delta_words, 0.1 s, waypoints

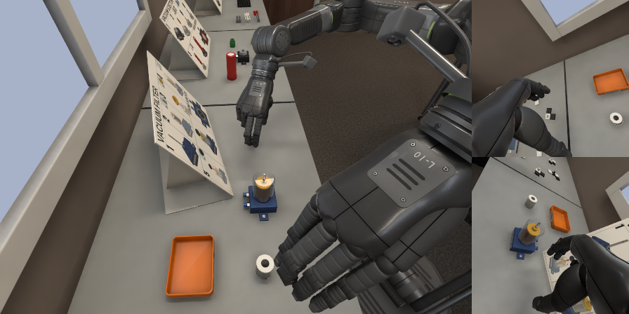R 48 456 503, -1 100 0, -40 0 -92, 75, tips 15 2 124, 24 92 126, 7 92 125, -10 40 66, -22 39 60. L 95 257 112, 0 100 0, 91 0 42, 96, tips 15 12 123, 21 -106 124, 4 -106 125, -13 -107 122, -28 -104 102. Camera 1457, -2 74 67, 100 3 0

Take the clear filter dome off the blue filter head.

R right 4 up 6 near 58 cw 10 close 1t500500500i500500500m500500500r500500500l500500500 L right 0 tipaway 0
